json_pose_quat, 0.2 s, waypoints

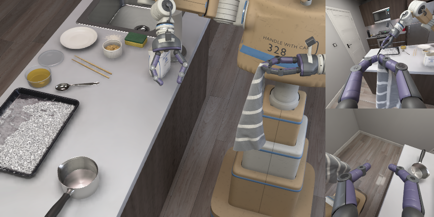R 478 -361 1273, 72 32 -62, 41 -91 0, 42, tips 0 -30 146, 0 29 147. L 419 -77 1353, 26 -96 -7, -96 -24 -17, 0, tips 0 4 147, 0 -8 146. Camera 1513 -12 2239, -66 -24 -71, -32 95 -2
{"right": {"position": [0.478, -0.361, 1.273], "rotation": [0.093, -0.879, -0.187, -0.429], "gripper": 0.042, "thumb": [0.000, -0.030, 0.146], "index": [0.000, 0.029, 0.147]}, "left": {"position": [0.419, -0.077, 1.353], "rotation": [0.368, 0.540, -0.493, 0.575], "gripper": 0.000, "thumb": [0.000, 0.004, 0.147], "index": [0.000, -0.008, 0.146]}}

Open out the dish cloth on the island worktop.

{"right": {"position": [0.479, -0.361, 1.273], "index": [0.000, 0.030, 0.146]}, "left": {"thumb": [0.000, -0.030, 0.122], "index": [0.000, 0.035, 0.113]}}
